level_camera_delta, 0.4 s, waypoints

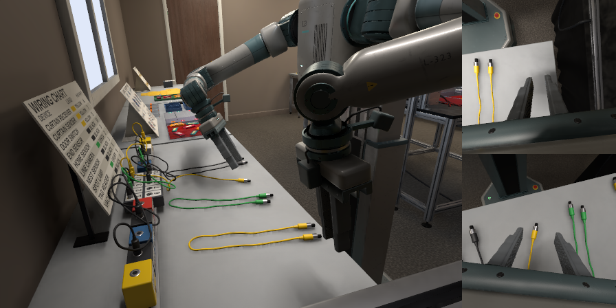R -4 364 869, 48 87 -13, -18 -4 -98, 64. L 164 320 400, 16 99 5, 26 0 -96, 24. Base. Camera 447, -2 36 93, 100 6 0

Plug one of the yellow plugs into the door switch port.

R514535504500506478500 L500500500 B500500500
